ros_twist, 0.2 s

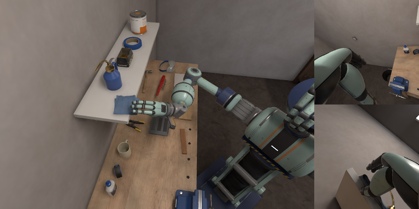R 579 -462 539, 78 -62 -6, 36 37 86, 53, tips 16 37 124, 22 103 125, 4 106 125, -13 107 121. L 313 -33 790, 0 0 -100, -100 0 0, 96, tips 15 12 123, 21 -106 124, 4 -106 125, -13 -107 122. Camera 784 -28 1144, -38 -52 -76, -81 59 0

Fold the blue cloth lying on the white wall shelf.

right_twist: {linear: {x: 0.001, y: -0.002, z: 0.001}, angular: {x: -0.54, y: 0.11, z: 0.36}}
right_gripper: {position: 0.053}
right_thumb: {thumb_x: 0.000, thumb_y: 0.000, thumb_z: 0.000}
right_index: {index_x: 0.000, index_y: 0.000, index_z: 0.000}
right_middle: {middle_x: 0.000, middle_y: 0.000, middle_z: 0.000}
right_ring: {ring_x: 0.000, ring_y: 0.000, ring_z: 0.000}
left_twist: {linear: {x: 0.000, y: 0.000, z: 0.000}, angular: {x: 0.00, y: 0.00, z: 0.00}}
left_gripper: {position: 0.096}
left_thumb: {thumb_x: 0.000, thumb_y: 0.000, thumb_z: 0.000}
left_index: {index_x: 0.000, index_y: 0.000, index_z: 0.000}
left_middle: {middle_x: 0.000, middle_y: 0.000, middle_z: 0.000}
left_ring: {ring_x: 0.000, ring_y: 0.000, ring_z: 0.000}
